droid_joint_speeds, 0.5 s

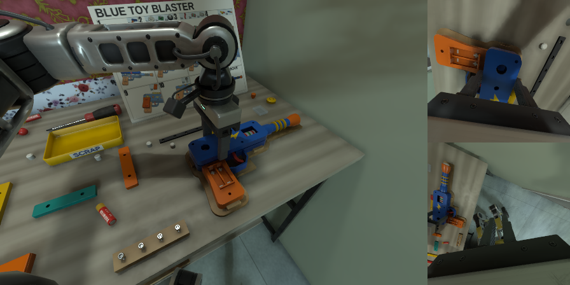R joints -5 135 37 103 -39 101 -129, 322 -269 287, 0 0 -100, -26 -97 0, 15. L joints 96 29 -89 107 -83 93 28, 396 74 46, 0 0 -100, 77 64 0, 65. Torso joints 256. Base. Head 12 45. Camera 120 17 331, 69 15 -71, 21 -98 0

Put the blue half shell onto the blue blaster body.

[0.00, 0.00, 0.00, 0.00, 0.00, 0.00, 0.00, 0.86, -0.02, 0.00, -0.01, 0.00, -0.02, -0.02, 0.00, 0.49, 0.000, 0.000, 0.000, 0.000, 0.00, 0.00]
